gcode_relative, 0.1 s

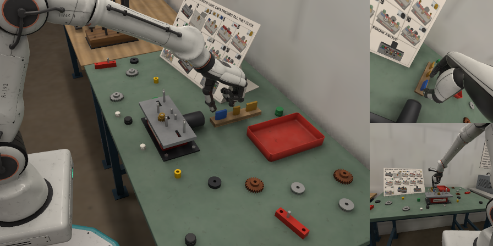R 682 195 77, 2 1 -100, 98 18 3, 27, tips 21 33 176, 21 100 179, 8 62 106, -14 57 94, -30 56 85. Base. Camera 358 -676 755, 17 75 -64, 98 -22 0

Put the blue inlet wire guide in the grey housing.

G91 G1 X0.0 Y0.5 Z-0.6 A0.0 B0.0 C0.0 S26.9
